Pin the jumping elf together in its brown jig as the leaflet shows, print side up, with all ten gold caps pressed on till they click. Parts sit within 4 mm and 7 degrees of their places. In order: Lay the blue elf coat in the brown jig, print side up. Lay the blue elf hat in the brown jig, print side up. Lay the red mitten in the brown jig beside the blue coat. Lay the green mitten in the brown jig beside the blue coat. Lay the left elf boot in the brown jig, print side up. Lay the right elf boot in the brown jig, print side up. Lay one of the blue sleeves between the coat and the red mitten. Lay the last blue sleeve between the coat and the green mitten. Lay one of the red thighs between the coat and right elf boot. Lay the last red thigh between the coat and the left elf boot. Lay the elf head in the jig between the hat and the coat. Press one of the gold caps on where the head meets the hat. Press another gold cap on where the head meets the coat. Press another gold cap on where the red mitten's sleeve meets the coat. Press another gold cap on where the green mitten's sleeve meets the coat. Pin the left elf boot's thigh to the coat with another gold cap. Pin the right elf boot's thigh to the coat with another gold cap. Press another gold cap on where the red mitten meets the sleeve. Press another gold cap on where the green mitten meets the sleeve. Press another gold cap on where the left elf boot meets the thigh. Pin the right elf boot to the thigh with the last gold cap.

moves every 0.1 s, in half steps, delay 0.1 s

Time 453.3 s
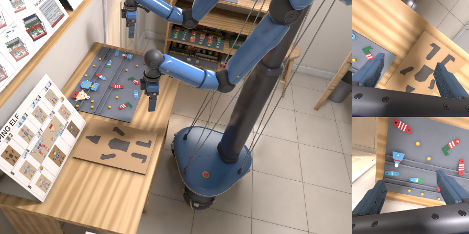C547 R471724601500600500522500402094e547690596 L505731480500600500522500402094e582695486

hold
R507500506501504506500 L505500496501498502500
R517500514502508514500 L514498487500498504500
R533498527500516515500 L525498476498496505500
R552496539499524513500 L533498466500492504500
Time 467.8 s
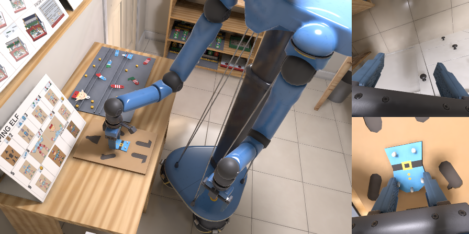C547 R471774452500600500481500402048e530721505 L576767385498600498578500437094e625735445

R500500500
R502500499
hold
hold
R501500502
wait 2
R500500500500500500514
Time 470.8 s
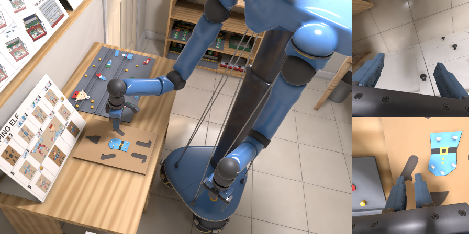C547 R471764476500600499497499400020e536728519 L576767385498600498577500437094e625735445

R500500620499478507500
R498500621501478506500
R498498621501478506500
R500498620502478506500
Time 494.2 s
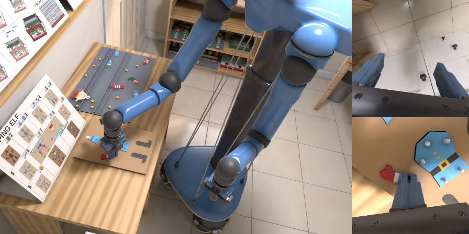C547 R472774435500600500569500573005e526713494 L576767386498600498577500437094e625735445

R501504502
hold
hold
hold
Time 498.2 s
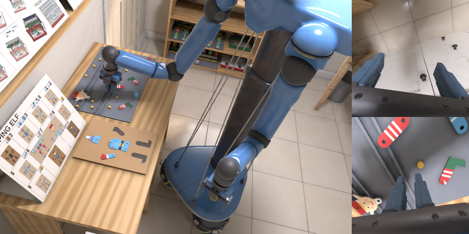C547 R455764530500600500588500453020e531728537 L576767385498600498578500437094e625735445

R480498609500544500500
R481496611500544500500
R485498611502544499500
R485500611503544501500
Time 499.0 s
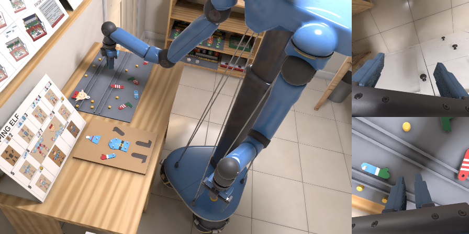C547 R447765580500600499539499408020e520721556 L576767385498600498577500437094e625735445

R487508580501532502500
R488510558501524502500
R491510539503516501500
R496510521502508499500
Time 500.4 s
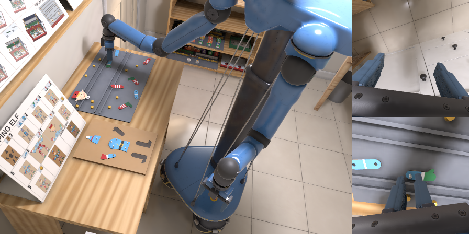C547 R444770598500600500515500401020e516716563 L576767385498600498578500437094e625735445

R500518500
R498514501
R500508500
R500502500
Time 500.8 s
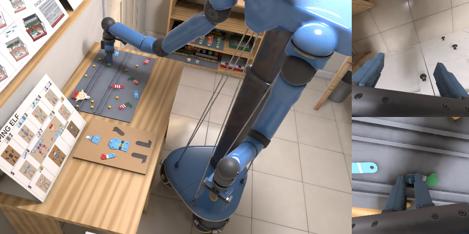C547 R444773598500600500515500401020e515716563 L576767385498600498577500437094e625735445

hold
R500500500
hold
R500500500500500500480
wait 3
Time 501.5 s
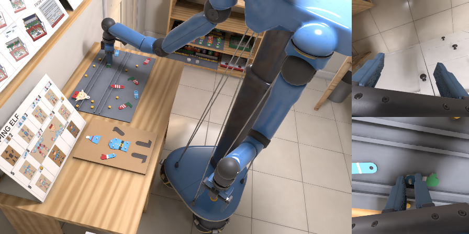C547 R444774598500600500515500401014e516716563 L576767385498600498578500437094e625735445

hold
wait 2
R500496500
R502490499
R500480500
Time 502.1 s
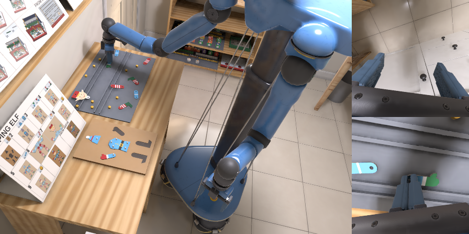C547 R444773598500600500515500401004e516716563 L576767385498600498578500437094e625735445

R500474500
R500470500
R500468500
R500480500
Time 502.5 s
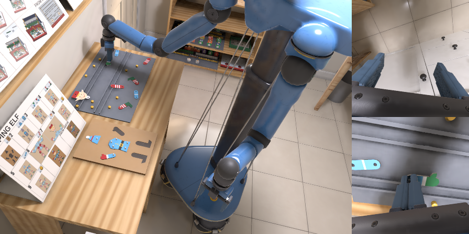C547 R444767598500600500515500401004e515715563 L576767385498600498578500437094e625735445

hold
hold
hold
R503496488500506500500
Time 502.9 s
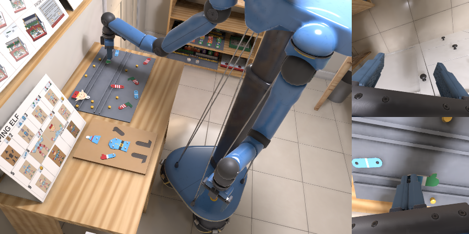C547 R444766598500600500515500401004e515715563 L576767385498600498578500437094e625735445

R507492471500514500500
R514492448500524500500
R519494428500532500500
R522498410500540500500
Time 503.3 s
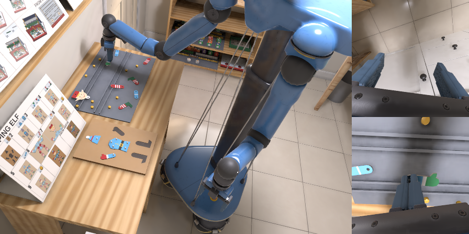C547 R447764587500600500497500400004e520720557 L576767386498600498578500437094e625735445

R523500398500548500500
R526502395500550500500
R528502394500550500500
R527502392498550501500
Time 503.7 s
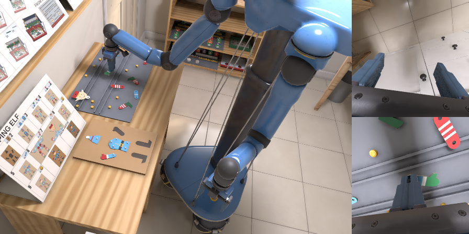C547 R452765564499600501461501408004e528726547 L576767385498600498578500437094e625735445

R529502391498550501500
R527500392497550503500
R527498392497550503500
R526498393497550503500
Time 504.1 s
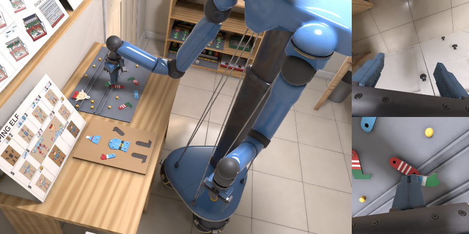C547 R459765540498600501429499429004e536730539 L576767385498600498577500437094e625735445

R526498393495550504500
R526498393494550502500
R526498393496550500500
R527500392496550500500
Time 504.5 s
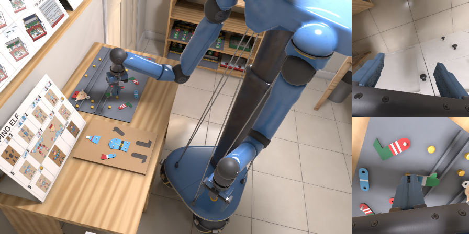C547 R465764516496600500408496461004e541731533 L576767385498600498578500437094e625735445

R526500393496550500500
R526500393495548498500
R526500393497550497500
R527500392498550496500
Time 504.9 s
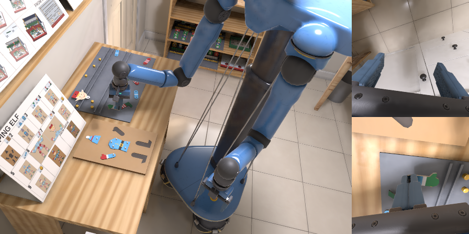C547 R471764493497600499400497498004e541731526 L576767385498600498578500437094e625735445

R526502395499548494500
R523508407500544496500
R517514423501538497500
R513518444499528498500
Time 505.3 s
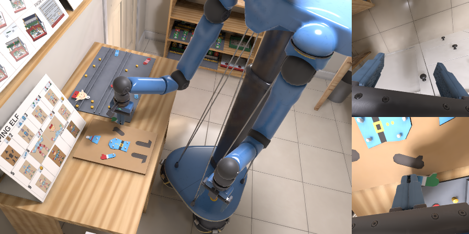C547 R476766472500600501405499531004e538728518 L576767385498600498577500437094e625735445

R508520464497518499500
R504520479498510501500
R502516490
R501508497500502500500
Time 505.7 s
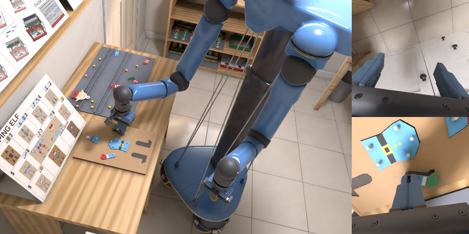C547 R478770467500600500408500540004e538728516 L576767385498600498577500437094e625735445

hold
hold
hold
R500502500
R500506500
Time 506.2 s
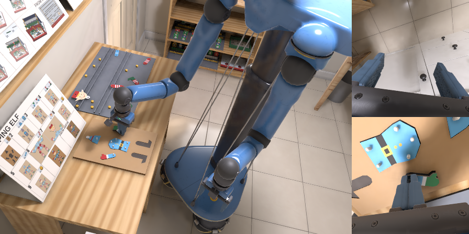C547 R478771466500600500409500540004e538728516 L576767385498600498578500437094e625735445

R499508498
R499508498
R502506499
hold
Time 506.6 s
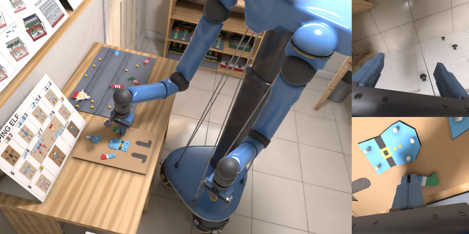C547 R478773466500600501409500540004e538728516 L576767385498600498578500437094e625735445

R501500502
R499500503
hold
R497500499
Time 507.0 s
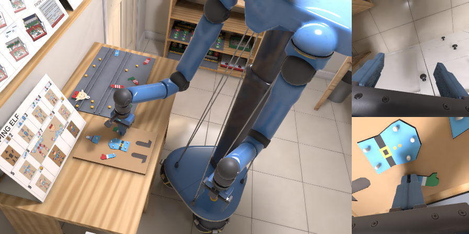C547 R478773466500600500409500540004e539728516 L576767385498600498578500437094e625735445

hold
R499502498
R502502499
hold
hold
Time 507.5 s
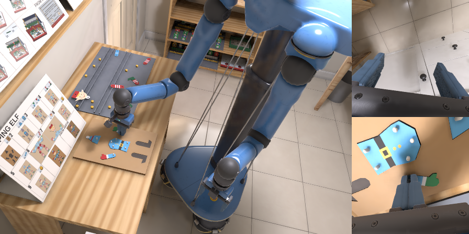C547 R477773466500600500409500541004e538728516 L576767386498600498577500437094e625735445

R500502500500500500516
hold
hold
hold
R500498500
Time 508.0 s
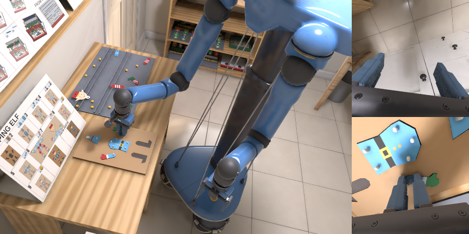C547 R477773466500600501409500540020e539728516 L576767385498600498578500437094e625735445

R500494500
R500488500
R500482500
R502476499
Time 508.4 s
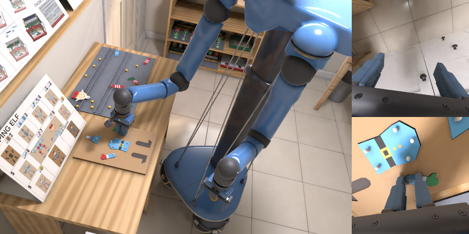C547 R477771466500600500409500540020e538728516 L576767385498600498578500437094e625735445

R501470497
R500468500
R500480500
R500494500
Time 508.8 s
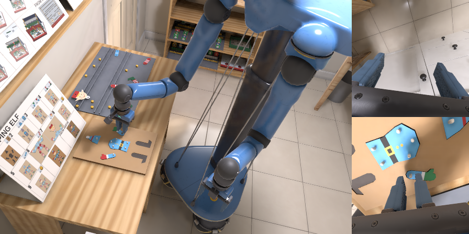C547 R477765466500600500409500540020e537727515 L576767385498600498578500437094e625735445

hold
hold
R498498510500488500500
R496496521500476500500
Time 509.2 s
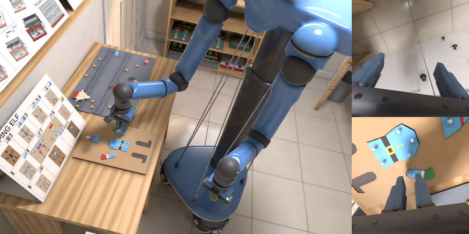C547 R477765467500600500407500537020e537727515 L576767385498600498578500437094e625735445

R494498535498462501500
R491498550498448501500
R488498564499434503500
R486500574500424504500
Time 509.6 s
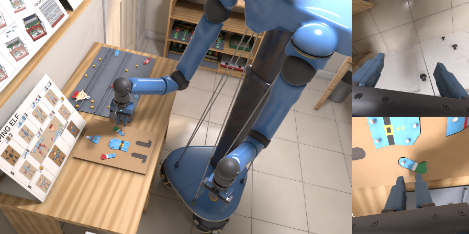C547 R475764477499600499400499499020e539729520 L576767385498600498578500437094e625735445

R487500575501420506500
R487498575502418506500
R486500574503418503500
R487502571505420502500
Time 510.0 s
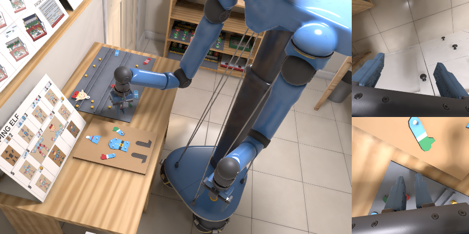C547 R472764494496600498419496441020e543731527 L576767385498600498578500437094e625735445

R491506565504428500500
R493510555504440498500
R496512541503456497500
R497514529505470496500
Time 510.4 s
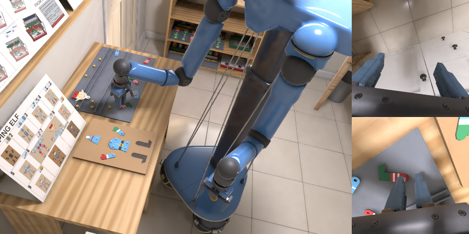C547 R470766506498600498454498411020e544732531 L576767385498600498578500437094e625735445

R498514516503482497500
R499510507501492497500
R499506503
hold
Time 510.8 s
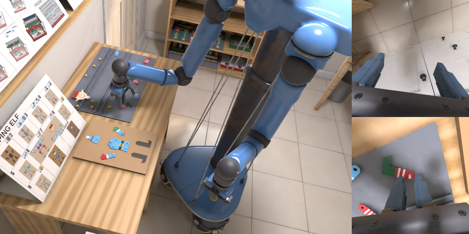C547 R470769509500600500462500408020e543732531 L576767385498600498578500437094e625735445

hold
hold
R502508499
R503518501
R503522501
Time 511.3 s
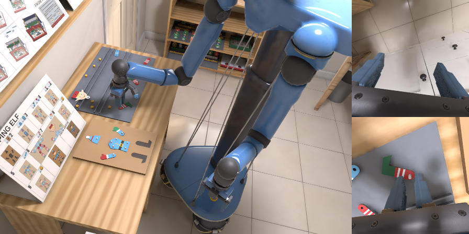C547 R470770508500600500461500408020e544732532 L576767385498600498578500437094e625735445

R500520500
R499514498
R500508500
R500504500
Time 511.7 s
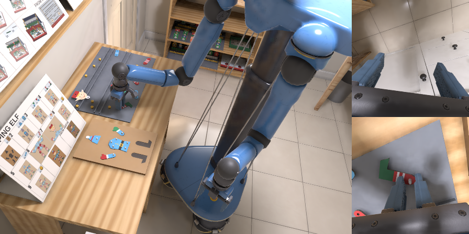C547 R470774508500600500461500408020e545732532 L576767385498600498578500437094e625735445

hold
R500500500
hold
R500500500500498500480
hold
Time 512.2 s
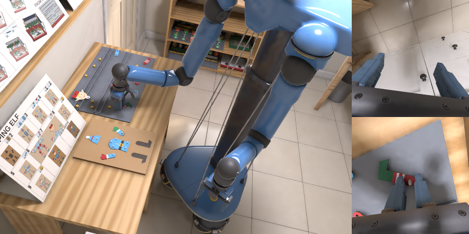C547 R470775508500600500462500408020e545732532 L576767385498600498578500437094e625735445

hold
hold
hold
hold
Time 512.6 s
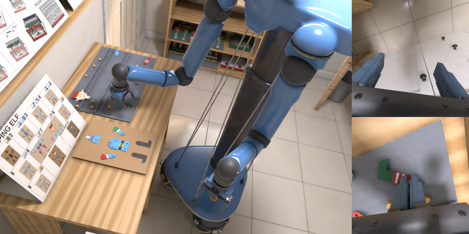C547 R470775508500600500462500407005e544732532 L576767385498600498578500437094e625735445

R501498502
R501494502
R500490500
R500482500
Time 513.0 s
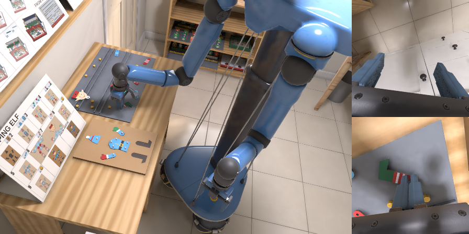C547 R470773509500600500462500407005e544732532 L576767385498600498578500437094e625735445

R500474500
R500468500
R501470502
R500482500
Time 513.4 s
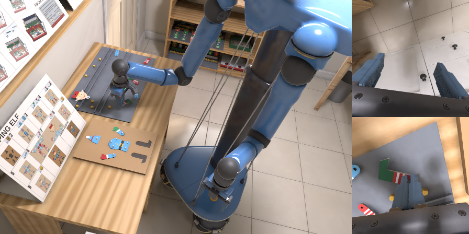C547 R470767509500600500462500407005e543732531 L576767385498600498578500437094e625735445

R500494500
hold
hold
R503494486500506504500
R508488468497512508500
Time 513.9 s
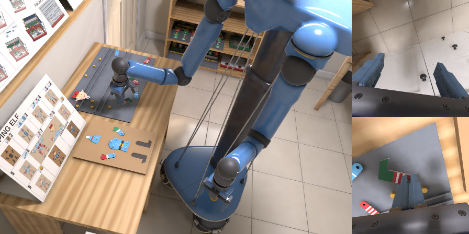C547 R470766508500600500461500408005e543732531 L576767385498600498577500437094e625735445

R517488449497518508500
R524492431497526503500
R528494414497532499500
R532496403497536497500
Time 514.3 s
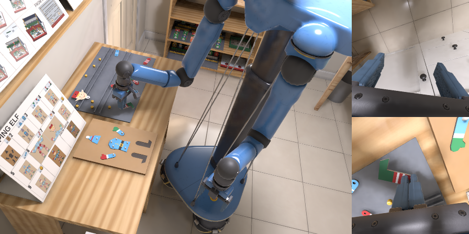C547 R474764495495600499447496416005e545732528 L576767386498600498578500437094e625735445

R536498397497540497500
R537500395498540496500
R538500396499540494500
R537500399499540494500
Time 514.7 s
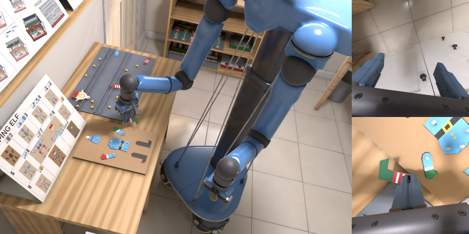C547 R482764473497600499424497435005e543730519 L576767385498600498578500437094e625735445

R537502399500538496500
R537506399501538497500
R533512410500534500500
R525516426498530501500
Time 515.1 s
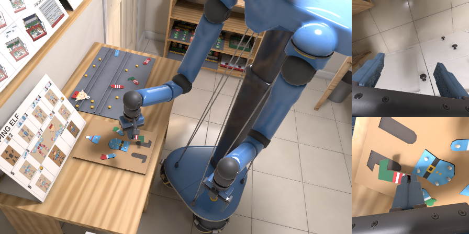C547 R491765450500600501408500460005e541726508 L576767385498600498578500437094e625735445

R516520447497522499500
R509522466497514499500
R505522481500508500500
R503518488500504500500
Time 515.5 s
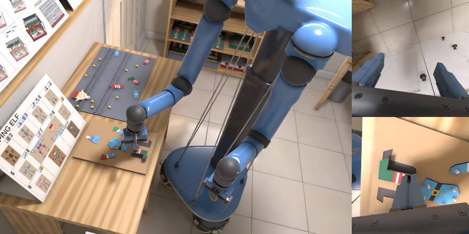C547 R494770440500600500403500474005e540724503 L576767385498600498577500437094e625735445

R502510495
hold
hold
R498502501
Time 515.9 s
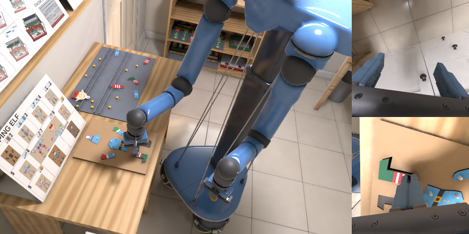C547 R494772439500600500403500475005e540724503 L576767385498600498578500437094e625735445

R498506501
R497508499
R499508498
hold
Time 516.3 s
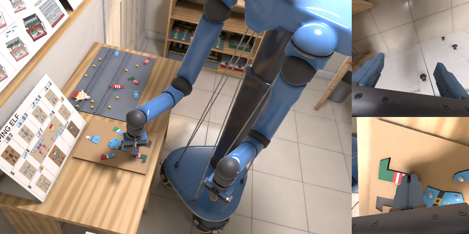C547 R494774438500600500403500475005e540724503 L576767385498600498578500437094e625735445

R501500502
R499500503
R496500502
R497500499
